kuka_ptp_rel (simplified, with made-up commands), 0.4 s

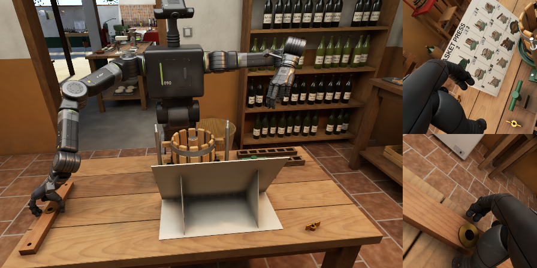R joints 81 37 -118 50 67 -70 117, 559 -483 21, 0 0 -100, 2 -100 0, 70, tips 15 4 124, 24 89 125, 7 89 125, -10 41 66, -21 39 59. L joints 114 86 -94 106 109 -72 -19, 407 388 345, 0 0 -100, -77 64 0, 58, tips 15 -10 124, 24 -83 126, 7 -83 125, -10 -40 66, -21 -39 60. Torso joints 298. Base. Camera 1272 27 664, -89 7 -45, 9 100 -2

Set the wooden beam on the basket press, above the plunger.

R: PTP_REL {A1 -0.18, A2 0.02, A3 -0.14, A4 0.31, A5 -0.65, A6 0.56, A7 0.49}
R: GRIP(46.6)
R: SET_thumb({thumb_x -0.1, thumb_y 13.2, thumb_z 0.0})
R: SET_index({index_x 0.0, index_y -13.7, index_z 0.0})
R: SET_middle({middle_x 0.0, middle_y -12.7, middle_z 0.0})
L: GRIP(58.0)
